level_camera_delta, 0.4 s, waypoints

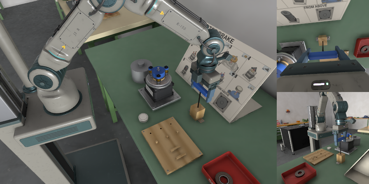R 205 583 578, -1 100 0, 43 1 -90, 84. Base. Camera 737, -6 70 72, 100 8 0

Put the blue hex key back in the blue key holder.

R500504500500500500490 B500500500
